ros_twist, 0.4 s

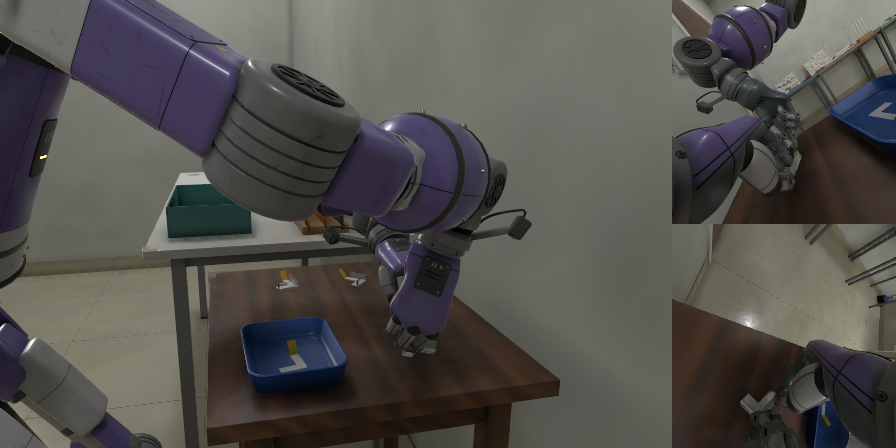R 479 -132 31, -8 59 -80, -48 -73 -49, 0, tips 17 40 125, 17 50 125, 6 45 63, -10 43 56. L 500 -84 23, 3 -42 -91, -7 90 -42, 12, tips 15 -33 124, 24 -61 126, 6 -59 125, -10 -40 66. Base. Camera 256 -713 331, 21 95 -23, 98 -22 0

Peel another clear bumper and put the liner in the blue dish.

right_twist: {linear: {x: -0.013, y: -0.020, z: 0.059}, angular: {x: 0.06, y: -0.04, z: 0.01}}
right_gripper: {position: 0.000}
right_thumb: {thumb_x: 0.000, thumb_y: 0.000, thumb_z: 0.000}
right_index: {index_x: 0.000, index_y: 0.000, index_z: 0.000}
right_middle: {middle_x: 0.000, middle_y: 0.000, middle_z: 0.000}
right_ring: {ring_x: 0.000, ring_y: 0.000, ring_z: 0.000}
left_twist: {linear: {x: 0.000, y: 0.000, z: 0.000}, angular: {x: 0.00, y: 0.00, z: 0.00}}
left_gripper: {position: 0.014}
left_thumb: {thumb_x: 0.000, thumb_y: 0.000, thumb_z: 0.000}
left_index: {index_x: 0.000, index_y: 0.000, index_z: 0.000}
left_middle: {middle_x: 0.000, middle_y: -0.003, middle_z: 0.000}
left_ring: {ring_x: 0.000, ring_y: 0.000, ring_z: 0.000}
cmd_vel: {linear: {x: 0.000, y: 0.000}, angular: {z: 0.000}}
